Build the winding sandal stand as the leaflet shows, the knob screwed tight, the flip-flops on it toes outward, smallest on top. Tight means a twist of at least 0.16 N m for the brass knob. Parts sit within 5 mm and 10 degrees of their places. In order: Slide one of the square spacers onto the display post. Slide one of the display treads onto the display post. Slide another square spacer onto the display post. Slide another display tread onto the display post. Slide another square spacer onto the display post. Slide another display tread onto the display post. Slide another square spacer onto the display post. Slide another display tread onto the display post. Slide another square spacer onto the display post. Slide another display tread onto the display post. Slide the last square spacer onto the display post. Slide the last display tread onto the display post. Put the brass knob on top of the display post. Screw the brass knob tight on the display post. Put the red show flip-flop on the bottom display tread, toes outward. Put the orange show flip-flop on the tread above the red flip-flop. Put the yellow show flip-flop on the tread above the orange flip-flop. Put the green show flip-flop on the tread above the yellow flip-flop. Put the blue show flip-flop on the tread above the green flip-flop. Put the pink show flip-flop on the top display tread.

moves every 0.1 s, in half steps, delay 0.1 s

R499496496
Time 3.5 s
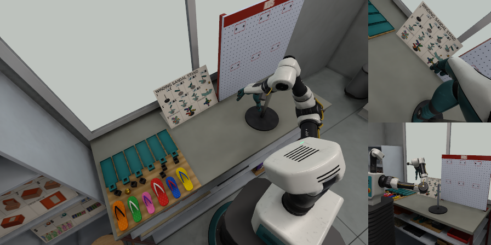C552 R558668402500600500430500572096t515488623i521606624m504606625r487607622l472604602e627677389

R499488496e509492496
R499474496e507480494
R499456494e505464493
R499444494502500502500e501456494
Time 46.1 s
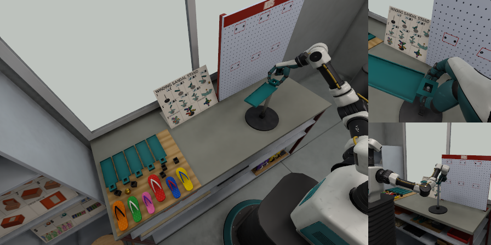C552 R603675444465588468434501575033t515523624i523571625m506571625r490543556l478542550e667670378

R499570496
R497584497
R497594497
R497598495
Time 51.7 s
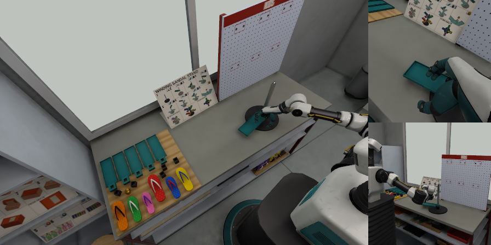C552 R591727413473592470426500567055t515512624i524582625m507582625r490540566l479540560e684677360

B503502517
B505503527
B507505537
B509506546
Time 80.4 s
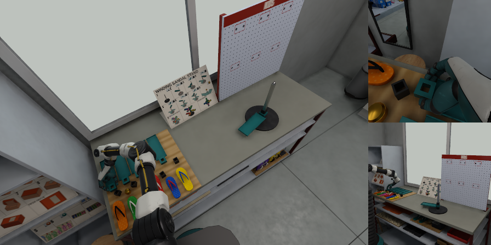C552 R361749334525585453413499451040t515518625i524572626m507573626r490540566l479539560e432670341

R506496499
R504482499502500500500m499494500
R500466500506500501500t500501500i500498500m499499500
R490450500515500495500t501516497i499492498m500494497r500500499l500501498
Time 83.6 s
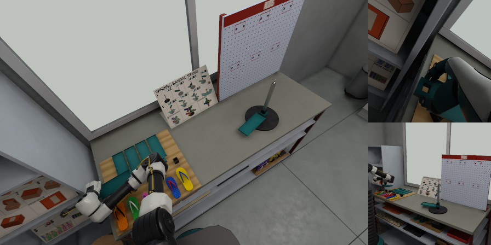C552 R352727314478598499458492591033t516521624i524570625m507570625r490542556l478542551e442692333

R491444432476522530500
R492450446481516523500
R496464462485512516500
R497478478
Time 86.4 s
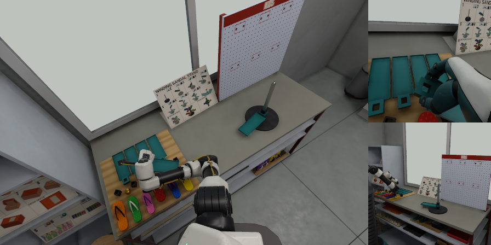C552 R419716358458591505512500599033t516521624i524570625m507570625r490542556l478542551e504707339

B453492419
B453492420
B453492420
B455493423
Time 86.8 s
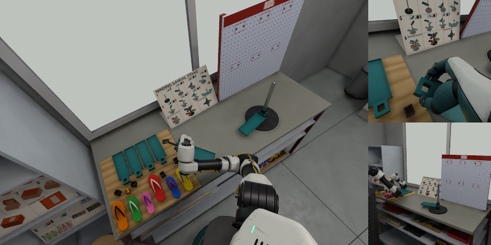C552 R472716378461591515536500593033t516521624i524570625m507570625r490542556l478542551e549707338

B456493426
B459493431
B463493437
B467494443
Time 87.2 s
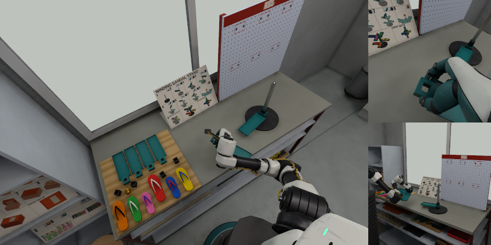C552 R523716383464591523555500583033t516521624i524570625m507570625r490542556l478542551e591707328

B470495449
B475495457
B481496466
B485497474
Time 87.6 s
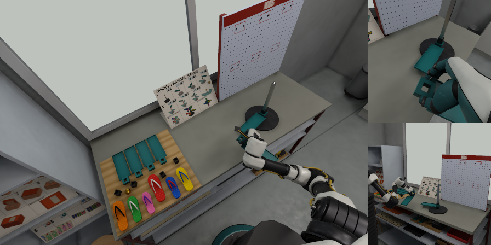C552 R559716381469591529568500574033t516521624i524570625m507570625r490542556l478542551e621707314

B491498484
B496499493
hold
hold
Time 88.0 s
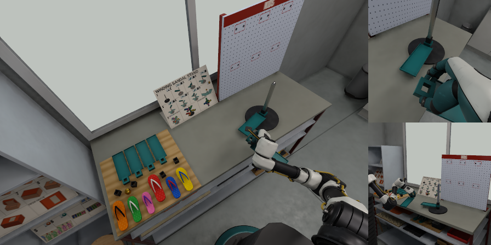C552 R566716380470591530570500571033t516521624i524570625m507570625r490542556l478542551e626707310

hold
Rt503538485i498481494
hold
hold
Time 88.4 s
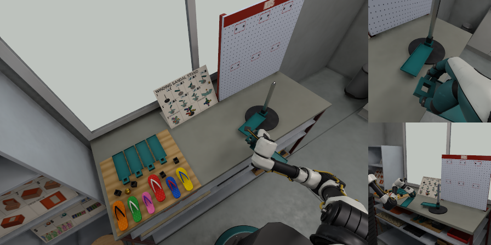C552 R566716380470591530570500571033t515521624i525570625m507570625r490542556l478542551e626707311

hold
R500480516502502498500
R502462538503502495500
R508444564505504493500
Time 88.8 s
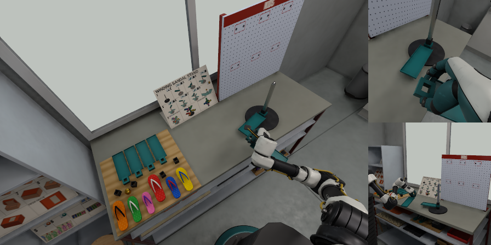C552 R566713384471591531571498571033t514521624i525569625m507570625r490542556l478542551e625704314

R514432581504506491500
R516422591506506490500
R514418591506506490500t505538485
R516416591506508490500
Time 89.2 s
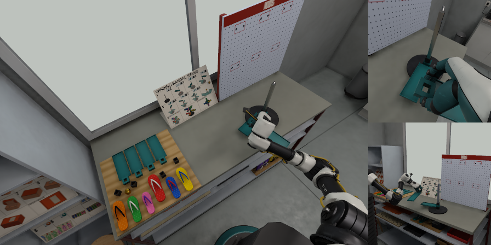C552 R570700401478591535573492568033t514521624i525569625m507570625r490542556l478542551e621698324

R520418590504508491500
R527420586502508491500
R537418582500508492500
R549418579499508494500
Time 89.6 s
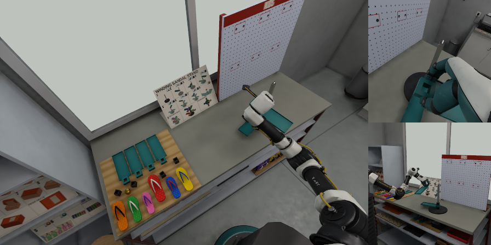C552 R576681422486592536576487563033t515521624i525569625m507570625r490542556l478542551e602690337

R558420577495508495500
R572424572489506496500
R580434564485504499500t506538485
R587456548482500502500
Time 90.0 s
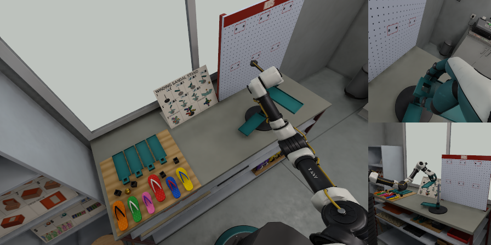C552 R591667439488595529579491561033t515521624i525569625m507570625r490542556l478542551e592672346

R581482533480496504500
R560506519486496503500
R531522509492498502500
R509518502
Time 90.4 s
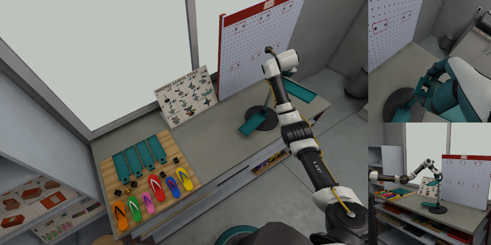C552 R604667444485597518577500563033t516521624i525570625m507570625r490542556l478542551e592661349

R501504496
hold
hold
R501496496
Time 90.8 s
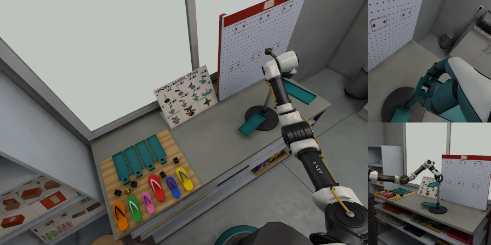C552 R604669444485597518578500563033t516521624i525570625m507570625r490542556l478542551e593662348

hold
R499498496500498498500
R499500496497498497500
R501504494495498497500
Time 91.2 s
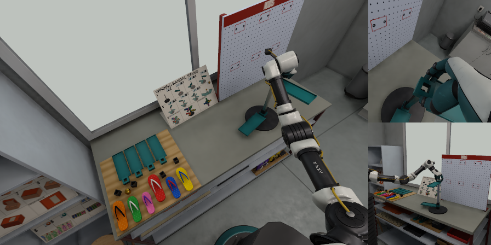C552 R604669444486597517577500564033t516521624i525570625m507570625r490542556l478542551e593662348

R501506494497498497500
R501508496
R499508496500498498500
R499508496
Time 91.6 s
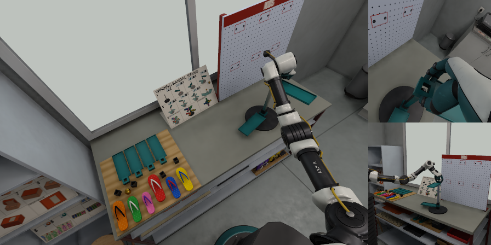C552 R604672444487598515576500565033t516521624i525570625m507570625r490542556l478542551e593663348

R499508496
R499506496
hold
hold
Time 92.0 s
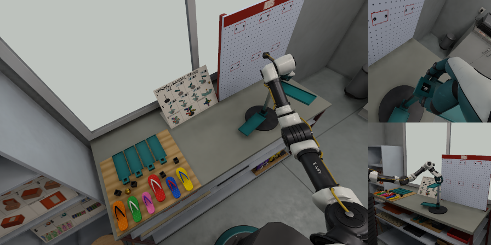C552 R604674444487598515576500565033t516521624i525570625m507570625r490542556l478542551e593664348

R499498496
hold
hold
R499510496502500502500
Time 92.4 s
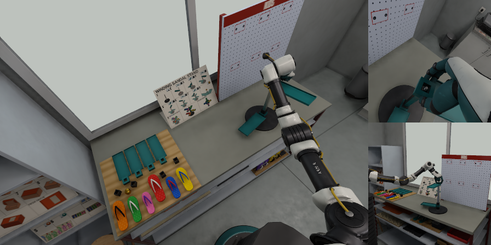C552 R604674444487598515576500565033t516521624i525570625m507570625r490542556l478542551e593664348

R499526494505502503500
R501538494510502506500
R503540493512500510500
R505538493515500511500
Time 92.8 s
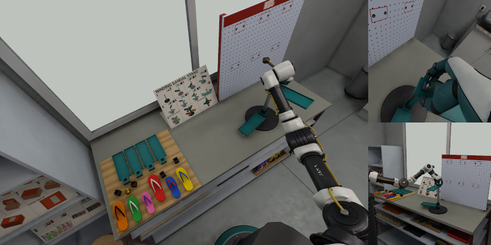C552 R604680444485597520577499564033t515521624i525570625m507570625r490542556l478542551e599670346

R503538493515500513500
R501544494513500511500
R501554494508498508500
R501570496
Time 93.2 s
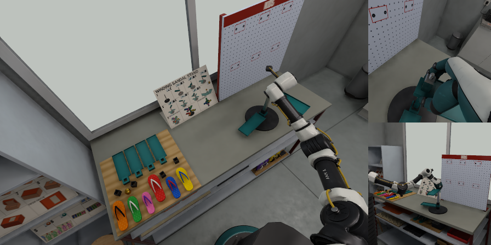C552 R604691444476592530576499565033t516521624i525570625m507570625r490542556l478542551e618677339

R501584496
R499588496
R500584498
R500584498
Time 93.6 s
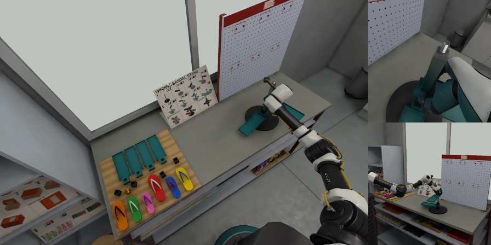C552 R604708444476592530576499565033t516521624i525570625m507569625r490542556l478542551e620681336

R500582500
R500566500
R500544498
R499528496
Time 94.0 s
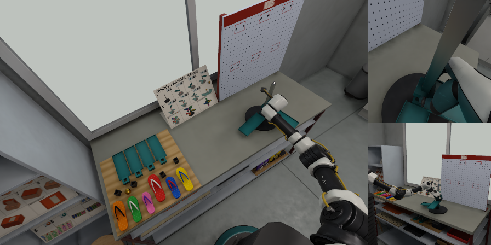C552 R604724444475592530576499565033t516521624i525569625m507569625r490542556l478542551e617688334

R499520496
hold
R500500498
hold
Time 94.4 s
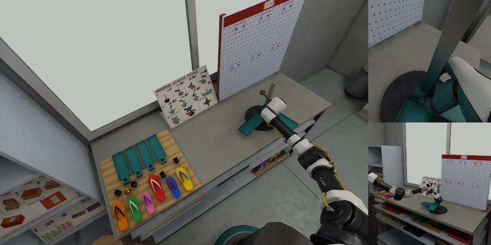C552 R604728444476592530576499565033t516521624i525569625m507569625r490542556l478542551e615690333

hold
Rt503530491i497486497m498485495
Rt501511498i499495499m499495498
Rt500499500i500501500m500501500
Rt500497500i501503500m501503500
Rt501496500i501505500m501505500
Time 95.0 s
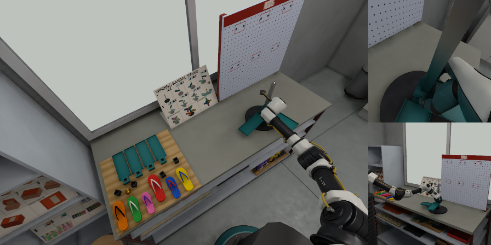C552 R604728444476592530576499565038t516518624i525571625m507571625r490542556l478542551e615690333

R499498496t500491500i500512500m500512500r500500503l501498502
Rt500493500i499509500m500509500r500499504l500499502
Rt499497500m499505500r500500505l501498506
Rr500500504l500499504
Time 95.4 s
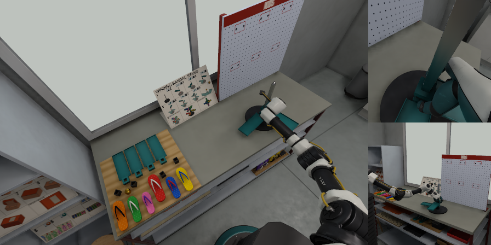C552 R604728444476592530576499565055t516511624i525581625m507581625r490542559l478541553e615690333

Rr500500503
R501492496t500501500r500500502l500500502
R508474488500502498500r500500502
R515456476497502497500
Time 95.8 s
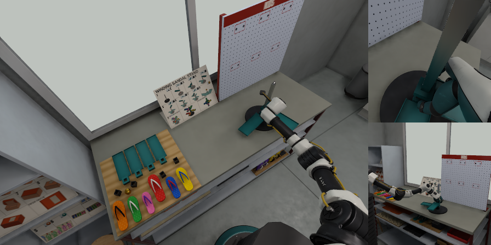C552 R605727443476592530576499565054t515512624i524581625m506581625r490542564l478539558e617689332

R521450456492500494500r500499501l501500502
R513452438488500490500r500499501
R468454431
R420460434r500499501
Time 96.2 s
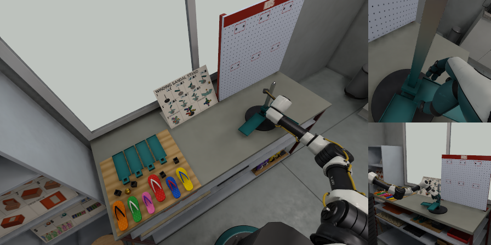C552 R605717432481595525577498564054t515512624i524582625m506581625r490541565l479539559e631680330

R392470440500498500500
R381480445502494502500
R381492453502488502500
R380502457503484503500
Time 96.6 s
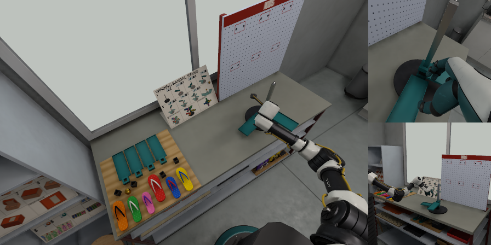C552 R582713421480595526574497567054t515512624i524582625m506581625r490540566l479539560e619693329

R381516461503480503500
R381528463503478503500
R386538466503474503500
R388542466503472503500
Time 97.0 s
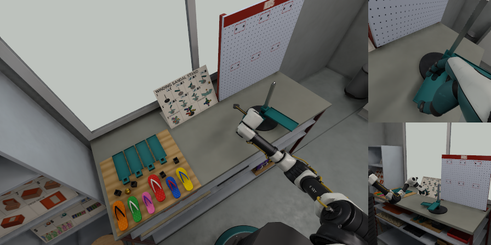C552 R559718414475594524564498577054t515512624i524582625m506581625r490540566l479539560e603705324

R388540468503472503500
R387538470503472503500
R387538470501472504500
R388536468501472504500
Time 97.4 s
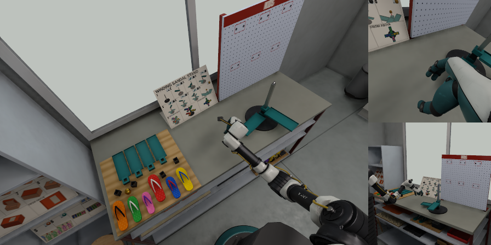C552 R535727408468593519547498588054t515512624i524582625m506581625r490540566l479539560e585713316

R387536464501472506500
R386534460501470506500
R388526456501466506500
R386520450501460504500
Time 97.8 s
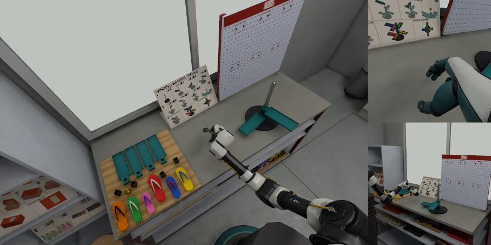C552 R507736398461592510523499597054t515512624i524582625m506581625r490540566l479539560e566715306

R386514448501456504500
R386508448499452506500
R386502441499448506500
R392496438499446504500
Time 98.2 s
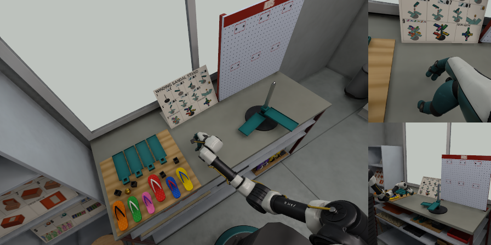C552 R482739387457590496488499599054t515512624i524582625m506581625r490540566l479539560e554712302

R401490440499448504500
R408486445499450504500
R430488454498462502500
R456490469498474502500
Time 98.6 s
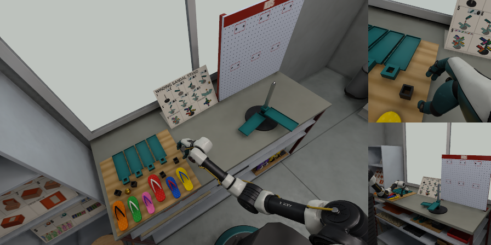C552 R464737376459590482457499590054t515512624i524582625m506581625r490540566l479539560e547708301

R480494482498486500500
R494494493
hold
hold
hold
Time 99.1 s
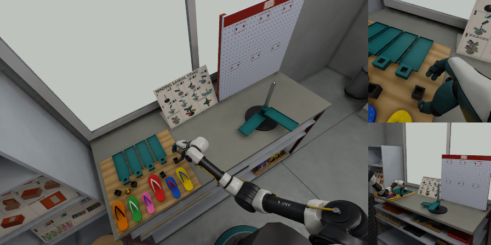C552 R460737373461589477450500586054t515512624i524582625m506581625r490540566l479539560e544705302

hold
R504496499
R506494499
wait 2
R500498498
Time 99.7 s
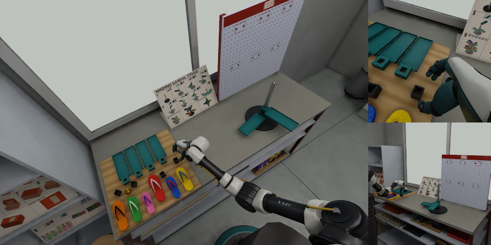C552 R461737373461589477450500586054t515512624i524582625m506581625r490540566l479539560e544705302

Rt500505500i500495500m500496500
R495508495
R490524490t500501500i500499500m500499500
R489534486t500509500i499496500m500497500r500500499l500500499
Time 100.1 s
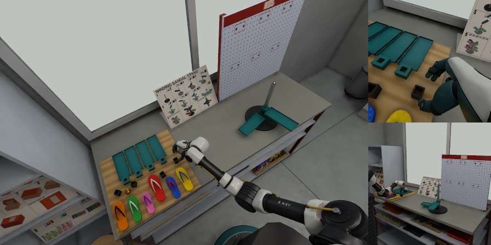C552 R459740372461589477450500586047t515516624i524578625m506578625r490540566l479539560e544705302

R489536488500500502500t500502500i500499500m500498500r500500501l500499500
R490532492t500509499i499495500m500496500r500500499l500500499
R490524494t500497500i500501500m500500501r500500501l500500501
R495510495i500501500
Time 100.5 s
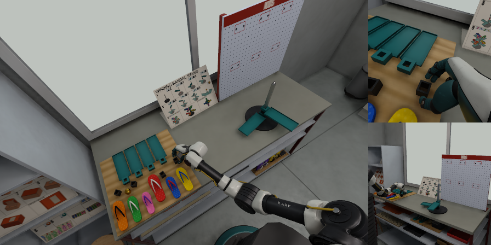C552 R457746371460589477450500586038t515522624i523575625m506575625r490540565l479539559e543705301

R499502496m500501500
hold
hold
Rt500505500i500495500m500495500
hold
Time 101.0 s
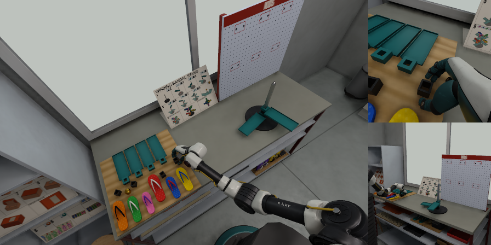C552 R457748371460589477450500586044t515517624i524576625m506576625r490540566l479539560e543705301

Rt500505500i500495500m500495500
Rt500504500i500495500m500495500
Rt500504500i500495500m500495500
Rt500504500i500495500m500495500
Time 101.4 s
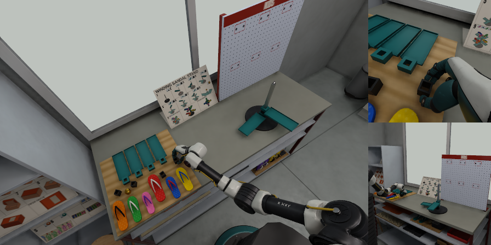C552 R457748371460589477450500586029t516524624i524568625m506568625r490540566l479539560e543705301

Rt499504500i500495500m500495500
Rt499499500i500495500m500495500
Rt500505499i500498499m500498499r500500499l500500499
Rt501513497i499496499m500496498r500500497l500500497
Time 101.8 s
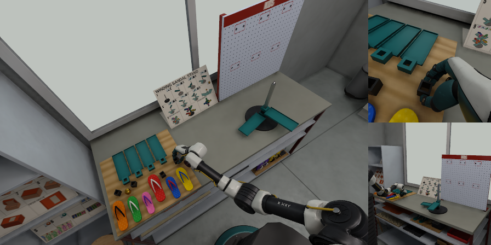C552 R457747371460589477450500586025t515524625i524564626m506565626r490540566l479539560e543705301

Rt502520495i499494498m500494497l501500497
Rt502518495r500500497
Ri499491497m499491497r500500497l501501497
Rr500500497
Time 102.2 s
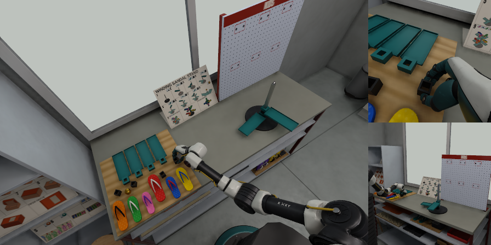C552 R457748371460589477450500586023t516527624i524565626m507565625r490540563l479539557e543705301

Rr500500497l500500498
R499494496r500500497l500500498
R499478496
R502460498t501517495r500501497l500501498
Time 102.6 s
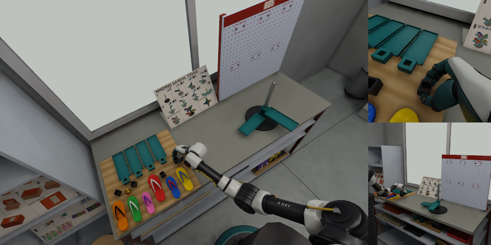C552 R457746371460589477450500586023t515527624i524565625m506565625r490540559l479540553e543705301

R503442497
R503434495
R501438496r499501499l500501499
R499454496
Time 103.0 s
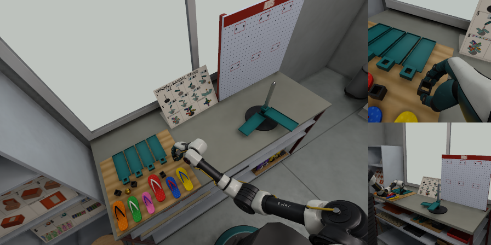C552 R457734370460589477450499586023t515527624i524565625m506565625r490541557l478541552e542704301

R500472498
Rr500502499
hold
hold
R520488506500504500500
